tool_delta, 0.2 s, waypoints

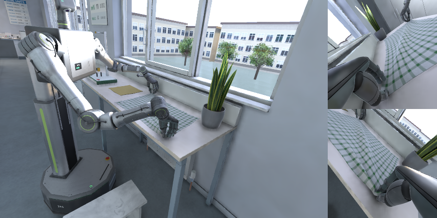R 49 507 774, 0 100 0, 54 0 84, 0, tips 17 46 149, 26 63 150, 4 63 150, -15 57 145, -33 60 130. L -75 507 1536, 16 98 -13, -75 21 62, 26, tips 18 -34 148, 25 -77 149, 5 -78 149, -15 -78 145, -32 -80 130. Camera 1380, 4 41 91, 100 -9 0

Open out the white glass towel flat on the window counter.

R503500501500500500500t507546476i497474488m501486493r500500500l500500500 L500497488500500500525t499519501i500489500m500489500r500489500l500489500
